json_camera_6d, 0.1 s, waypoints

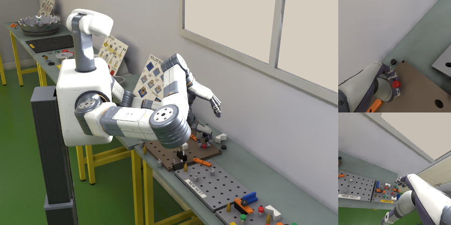R 119 2 1503, 1 90 45, 99 -8 14, 96, tips 15 -12 123, 21 106 124, 4 106 125, -13 107 122, -28 104 102. L 186 174 2142, 1 89 45, -96 13 -23, 15, tips 15 -31 124, 23 -61 125, 6 -61 125, -10 -40 61, -21 -40 55. Base. Camera 1126, -1 -90 -44
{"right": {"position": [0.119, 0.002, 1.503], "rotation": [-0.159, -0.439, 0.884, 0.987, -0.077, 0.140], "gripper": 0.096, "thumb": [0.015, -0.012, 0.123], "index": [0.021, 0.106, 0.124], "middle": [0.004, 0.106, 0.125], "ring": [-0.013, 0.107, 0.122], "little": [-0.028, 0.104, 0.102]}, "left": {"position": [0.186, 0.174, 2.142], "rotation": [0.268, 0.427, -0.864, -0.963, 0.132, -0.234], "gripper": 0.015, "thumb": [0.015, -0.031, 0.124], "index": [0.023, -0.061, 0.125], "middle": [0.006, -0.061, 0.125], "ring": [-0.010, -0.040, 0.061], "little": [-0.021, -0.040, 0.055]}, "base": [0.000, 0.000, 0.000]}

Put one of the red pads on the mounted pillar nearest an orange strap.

{"right": {"position": [0.119, 0.002, 1.503], "rotation": [-0.158, -0.439, 0.885, 0.987, -0.076, 0.139], "gripper": 0.096, "thumb": [0.015, -0.012, 0.123], "index": [0.021, 0.106, 0.124], "middle": [0.004, 0.106, 0.125], "ring": [-0.013, 0.107, 0.122], "little": [-0.028, 0.104, 0.102]}, "left": {"position": [0.186, 0.165, 2.134], "rotation": [0.268, 0.427, -0.864, -0.963, 0.132, -0.234], "gripper": 0.001, "thumb": [0.016, -0.042, 0.120], "index": [0.022, -0.055, 0.123], "middle": [0.006, -0.056, 0.122], "ring": [-0.010, -0.040, 0.059], "little": [-0.021, -0.040, 0.053]}, "base": [0.000, 0.000, 0.000]}
